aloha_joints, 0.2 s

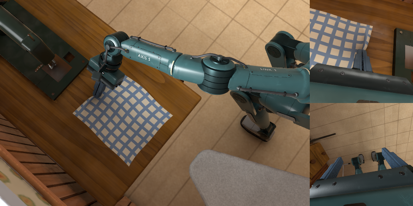R joints 94 9 -80 78 -88 101 -110, 481 10 865, 0 0 -100, 0 -100 0, 110. L joints 98 38 -137 35 88 -70 -88, 582 617 777, -1 65 -76, 100 0 -2, 2. Torso joints 216. Camera 272 683 1713, 14 -17 -98, -77 -64 0
[1.707, 0.657, -2.399, 0.605, 1.528, -1.223, -1.539, 0.02, 1.637, 0.159, -1.400, 1.363, -1.544, 1.761, -1.927, 1.00, 0.216]

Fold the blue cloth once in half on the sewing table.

[1.699, 0.655, -2.397, 0.596, 1.534, -1.220, -1.545, 0.01, 1.636, 0.157, -1.401, 1.361, -1.544, 1.761, -1.929, 1.00, 0.217]
